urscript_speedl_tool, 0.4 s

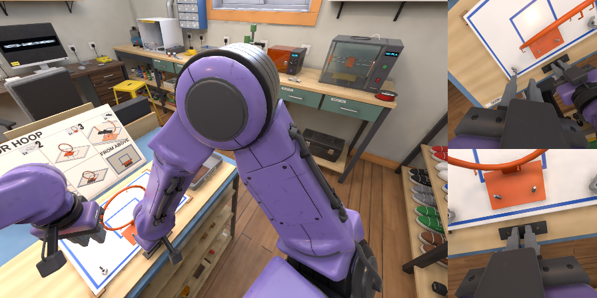R -205 569 241, -24 96 16, 56 0 83, 13. L -309 432 190, -7 99 10, 97 5 23, 24. Base. Camera 606, 0 64 77, 100 0 0

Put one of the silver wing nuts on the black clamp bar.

speedl(in_tool([-0.001, 0.000, 0.001, 0.00, 0.00, 0.00]), a=5) # right
rq_move(255) # right
speedl(in_tool([-0.082, -0.041, 0.131, 0.20, 0.28, -1.31]), a=5) # left
rq_move(191) # left
set_base([0.000, 0.000, 0.000])
